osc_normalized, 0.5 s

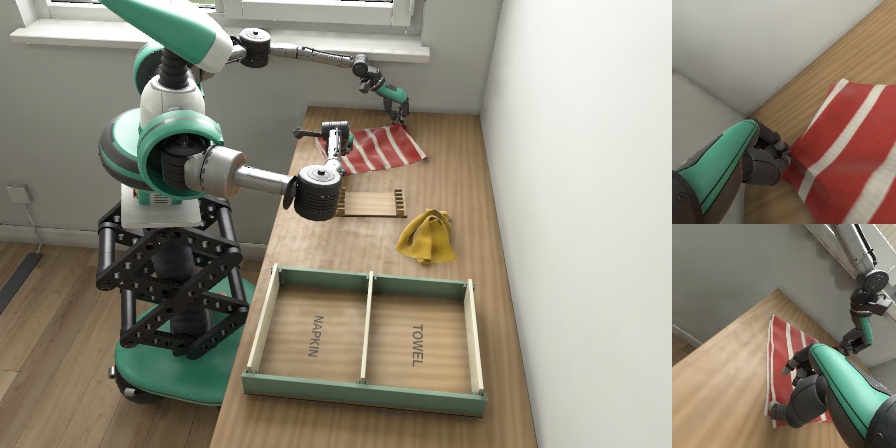R 483 59 25, 4 9 -100, 36 93 10, 28, tips 15 17 124, 15 76 126, 6 44 74, -10 40 66, -22 39 60. L 743 214 32, 11 -4 -99, -91 40 -12, 0, tips 16 -50 120, 21 -58 126, 5 -46 121, -13 -49 121, -27 -51 110. Base. Camera 96 -1254 975, 22 72 -66, 96 -28 0

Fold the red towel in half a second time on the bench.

[0.006, 0.001, -0.062, 0.000, 0.000, 0.000, 0.42, 0.000, 0.000, 0.000, 0.000, 0.000, 0.000, 0.000, 0.000, 0.000, 0.000, 0.000, 0.000, 0.000, 0.000, 0.000, 0.000, 0.000, 0.000, 0.000, 0.000, 0.000, 1.00, 0.000, 0.000, 0.000, 0.000, 0.000, 0.000, 0.000, 0.000, 0.000, 0.000, 0.000, 0.000, 0.000, 0.000, 0.000, 0.000, 0.000, 0.000]
